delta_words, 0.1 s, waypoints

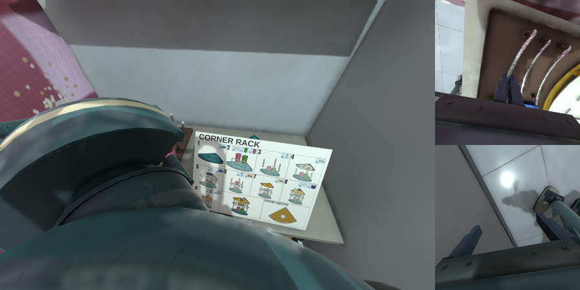R 236 943 -374, 3 100 -1, -94 3 34, 110. L -543 502 378, 0 100 0, 11 0 99, 4. Base. Head 52 46. Camera 1386, 0 72 70, 100 0 0

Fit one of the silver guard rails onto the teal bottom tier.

R up 1 away 1 tipaway 0 L right 5 up 10 away 5 tipleft 1 close 4 B499500500 E498500
